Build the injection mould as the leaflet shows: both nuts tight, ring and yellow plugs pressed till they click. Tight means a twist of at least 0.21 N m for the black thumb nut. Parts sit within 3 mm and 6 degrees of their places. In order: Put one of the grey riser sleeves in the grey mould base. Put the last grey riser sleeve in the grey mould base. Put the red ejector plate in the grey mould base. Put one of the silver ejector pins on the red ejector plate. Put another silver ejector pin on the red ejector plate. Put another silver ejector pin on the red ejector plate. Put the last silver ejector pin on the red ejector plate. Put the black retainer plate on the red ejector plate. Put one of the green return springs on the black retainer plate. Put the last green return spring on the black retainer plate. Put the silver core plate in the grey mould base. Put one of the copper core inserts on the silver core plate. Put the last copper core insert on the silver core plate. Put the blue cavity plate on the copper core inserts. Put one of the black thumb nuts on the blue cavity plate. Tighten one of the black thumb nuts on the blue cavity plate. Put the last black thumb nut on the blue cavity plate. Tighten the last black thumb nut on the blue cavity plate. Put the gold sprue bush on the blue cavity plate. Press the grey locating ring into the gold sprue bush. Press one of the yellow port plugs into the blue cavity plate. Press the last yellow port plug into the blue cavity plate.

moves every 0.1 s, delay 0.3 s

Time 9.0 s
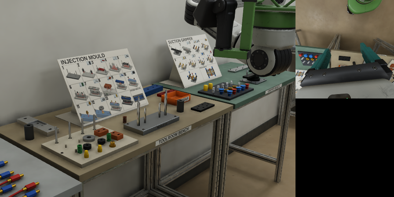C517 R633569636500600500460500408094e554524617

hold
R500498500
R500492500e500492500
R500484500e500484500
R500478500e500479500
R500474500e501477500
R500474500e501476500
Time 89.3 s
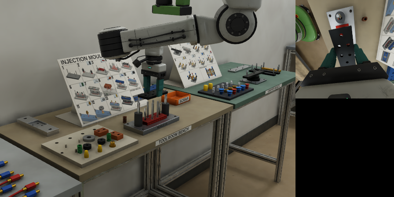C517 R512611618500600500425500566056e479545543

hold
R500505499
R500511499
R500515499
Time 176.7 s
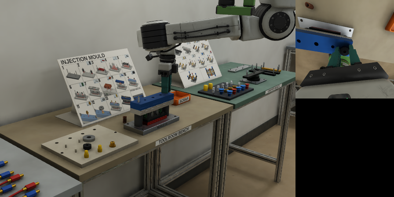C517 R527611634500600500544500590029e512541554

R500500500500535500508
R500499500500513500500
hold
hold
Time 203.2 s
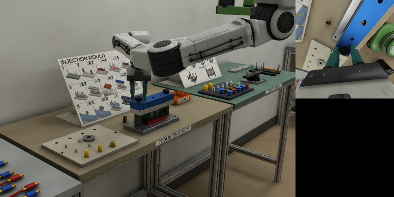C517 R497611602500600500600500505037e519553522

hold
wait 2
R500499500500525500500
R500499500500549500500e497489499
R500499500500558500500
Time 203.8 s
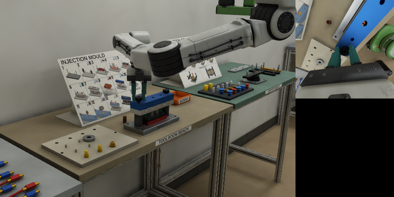C517 R497611602500600500600500507029e519553522

R500499500500559500500e496487501
R500499500500560500500
R500499500500559500500e497489501
R500499500500559500500
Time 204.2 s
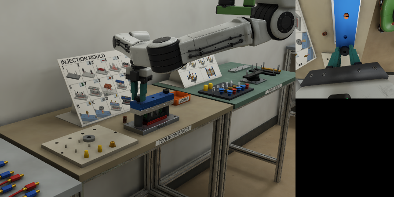C517 R497611602500600500582500442029e518550521

R500499500500559501500e498490500
R500499500500559501500
R500499500500560500500e498490500
R500499500500560500500
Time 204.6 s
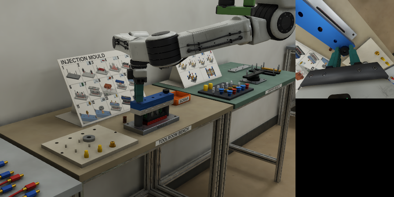C517 R497611602500600501507500400029e517546521

R500499500500559501500e498491501
R500499500500559501500
R500499500500560500500
R500499500500560500500e498491502
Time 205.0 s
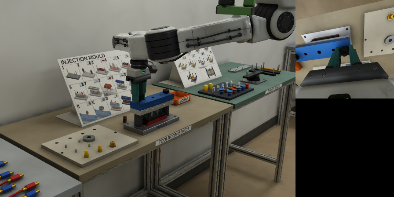C517 R497611602500600500427500432029e516542522

R500499500500559501500
R500499500500559501500
R500499500500559500500e499494501
R500499500500559500500
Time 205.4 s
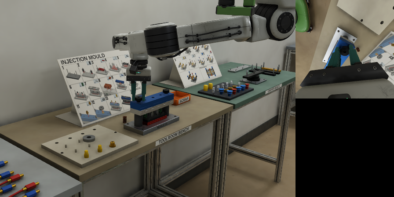C517 R497611602500600500401500514029e515539522

R500499500500560501500e499494501
R500499500500560500500
R500499500500559500500e499495502
R500499500500559500500
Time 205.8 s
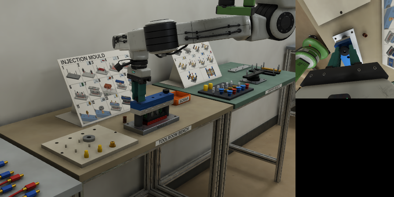C517 R497611602500600500448500585029e515537522

R500499500500559500500e500496499
R500499500500559500500
R500499500500556500510e499494501
R500499500501535500509
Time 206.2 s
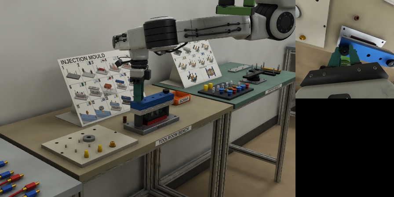C517 R497611602500600500533500594029e515535523

R500499500500513500500
R500499500500502500500
hold
hold
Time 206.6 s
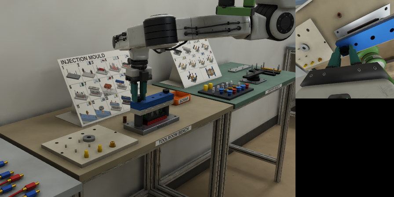C517 R497611602500600500583500556029e514534523

R500500500500496500500
R500500500500475500500
R500500499500453500500e501503498
R501500500500443500500
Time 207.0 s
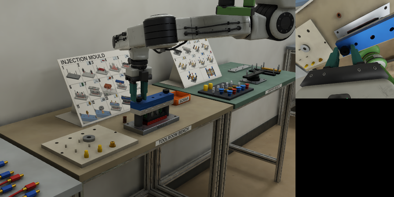C517 R497611602500600500583500556038e514533523

R501499500500441500500e500502501
R500500500500441500500
R500499500500441500500e500502500
R500500500500440500500
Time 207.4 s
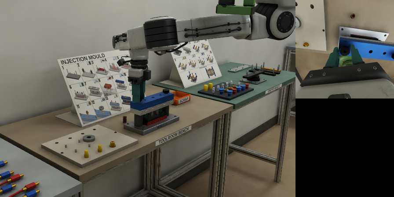C517 R497611602500600500529500596038e515535523

R500499500500440500500
R500499500500441500500e501504499
R501500500500441500500
R500500500500441500500e501504499
